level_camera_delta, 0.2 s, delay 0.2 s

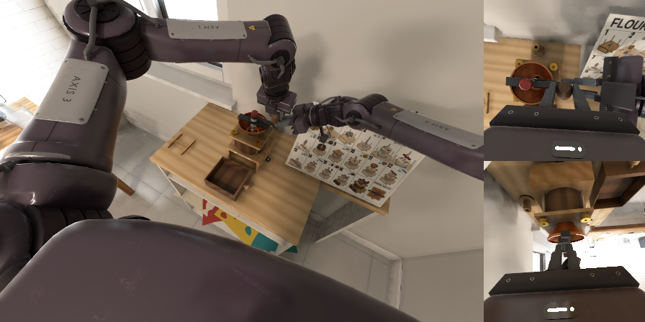R 136 463 483, -70 58 41, -51 0 -86, 10. L 123 426 484, 20 93 32, 86 -1 -51, 32. Base. Head 20 56. Camera 713, 0 83 56, 100 0 0

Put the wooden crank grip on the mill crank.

R495492500501499501501 L499496502501499501488 B500500500 E500500
